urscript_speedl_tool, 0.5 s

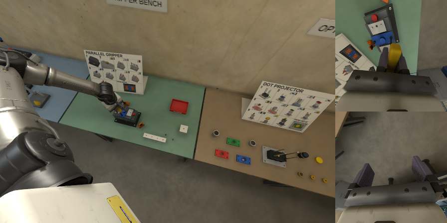R 469 533 -236, 0 100 0, 71 0 -71, 94. L -303 731 375, 0 100 0, -65 0 -76, 17. Base. Head 45 64. Camera 941, 0 90 44, 100 0 0

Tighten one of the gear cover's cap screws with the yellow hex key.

speedl(in_tool([0.000, 0.000, 0.000, 0.00, 0.00, 0.00]), a=5) # right
rq_move(0) # right
speedl(in_tool([0.002, 0.002, 0.000, 0.00, 0.00, 2.24]), a=5) # left
rq_move(232) # left
set_base([0.000, 0.000, 0.000])
set_head([0.00, 0.00])
